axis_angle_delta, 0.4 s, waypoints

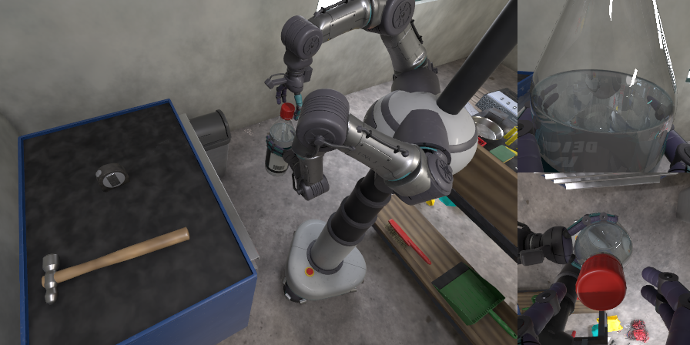R 319 58 208, -1 0 -100, 72 -70 0, 55, tips 0 -33 96, 8 33 97, -8 32 97. L 325 53 99, 66 -75 0, -75 -66 0, 61, tips 0 35 96, 8 -39 98, -8 -38 97. Camera 258 582 637, 13 -58 -80, -95 -30 6

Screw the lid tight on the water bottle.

right position: -0.5 -0.4 3.2; gripper: 5.5; thumb: 0.0 0.0 0.0; index: 0.0 0.0 0.0; middle: 0.0 0.0 0.0
left position: 0.0 0.0 0.2; rotation: 0.99 0.12 -0.13 0.1; gripper: 4.6; thumb: 0.0 -4.0 -1.2; index: 0.0 2.4 0.1; middle: 0.0 4.1 -0.8
